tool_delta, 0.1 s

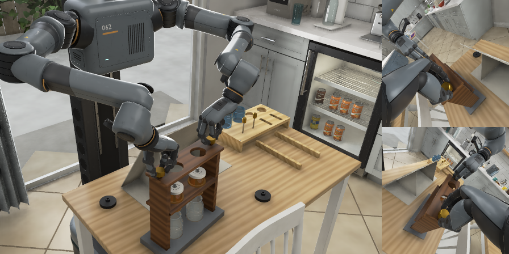R -65 630 838, -1 100 0, 67 0 74, 22, tips 16 26 123, 25 64 124, 6 64 125, -13 40 59. L 82 633 1011, 0 100 0, 82 0 58, 21, tips 17 -26 124, 25 -63 124, 6 -64 124, -14 -43 56. Base. Camera 937, 2 51 86, 100 -3 0

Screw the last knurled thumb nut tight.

R500500500500500525485t502515496i499493498m500491497r500500499 L500500500500500500485t502475492i500512496m500514494r500500500 B500500500
